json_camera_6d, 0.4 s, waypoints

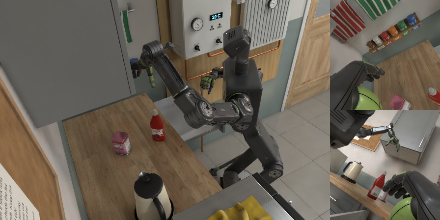R 295 -139 1783, -32 91 -25, -40 -37 -84, 66, tips 15 6 125, 21 87 125, 4 88 126, -12 88 122, -27 87 109. L -92 -136 1169, 5 74 67, 66 48 -58, 96, tips 15 12 123, 21 -106 124, 4 -106 125, -13 -107 122, -28 -104 102. Base. Camera 2002, -9 -78 -62
{"right": {"position": [0.295, -0.139, 1.783], "rotation": [0.859, 0.170, -0.483, -0.399, -0.368, -0.840], "gripper": 0.066, "thumb": [0.015, 0.006, 0.125], "index": [0.021, 0.087, 0.125], "middle": [0.004, 0.088, 0.126], "ring": [-0.012, 0.088, 0.122], "little": [-0.027, 0.087, 0.109]}, "left": {"position": [-0.092, -0.136, 1.169], "rotation": [0.751, -0.471, 0.462, 0.658, 0.476, -0.583], "gripper": 0.096, "thumb": [0.015, 0.012, 0.123], "index": [0.021, -0.106, 0.124], "middle": [0.004, -0.106, 0.125], "ring": [-0.013, -0.107, 0.122], "little": [-0.028, -0.104, 0.102]}, "base": [0.000, 0.000, 0.000]}

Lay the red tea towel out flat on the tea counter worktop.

{"right": {"position": [0.225, -0.081, 1.701], "rotation": [0.940, 0.038, -0.338, -0.307, -0.329, -0.893], "gripper": 0.076, "thumb": [0.015, 0.000, 0.125], "index": [0.021, 0.093, 0.125], "middle": [0.004, 0.094, 0.126], "ring": [-0.012, 0.094, 0.122], "little": [-0.028, 0.095, 0.107]}, "left": {"position": [-0.092, -0.136, 1.169], "rotation": [0.751, -0.472, 0.462, 0.658, 0.476, -0.584], "gripper": 0.096, "thumb": [0.015, 0.012, 0.123], "index": [0.021, -0.106, 0.124], "middle": [0.004, -0.106, 0.125], "ring": [-0.013, -0.107, 0.122], "little": [-0.028, -0.104, 0.102]}, "base": [0.000, 0.000, 0.000]}
